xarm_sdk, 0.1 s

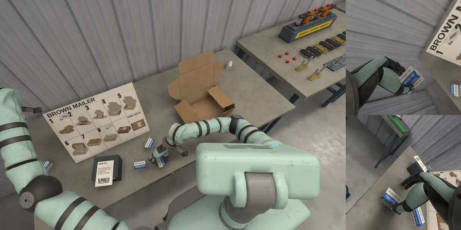R 376 64 72, 0 0 -100, 12 99 0, 55, tips 13 6 105, 18 73 105, 3 74 105. L 674 506 353, -5 46 -88, -99 -12 0, 27, tips 14 -18 105, 18 -58 105, 4 -58 105. Base. Camera 78 138 896, 50 -25 -83, -47 -88 -2
right.set_servo_cartesian([376.2, 63.9, 71.6, 179.9, 0.1, 173.1])
right.set_gripper_position(580)
right.move_thumb(12.5, 5.8, 104.8)
right.move_index(17.5, 73.2, 105.3)
right.move_middle(3.0, 73.5, 105.4)
left.set_servo_cartesian([673.9, 506.5, 352.6, 180.0, 27.8, -83.3])
left.set_gripper_position(287)
left.move_thumb(13.6, -18.2, 104.5)
left.move_index(18.3, -57.9, 105.4)
left.move_middle(3.9, -58.1, 105.3)
base.move(0.0, 0.0, 0.0)

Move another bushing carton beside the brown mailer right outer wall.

right.set_servo_cartesian([376.6, 61.9, 42.8, 180.0, 0.0, 172.2])
right.move_thumb(12.6, 6.0, 105.0)
right.move_index(17.5, 72.9, 105.3)
right.move_middle(3.0, 73.9, 105.3)
left.set_servo_cartesian([673.6, 506.0, 353.5, 180.0, 27.8, -83.3])
left.set_gripper_position(133)
left.move_thumb(16.3, -45.3, 95.4)
left.move_index(17.3, -40.7, 100.1)
left.move_middle(3.4, -48.0, 102.2)
base.move(0.1, 0.0, 0.0)
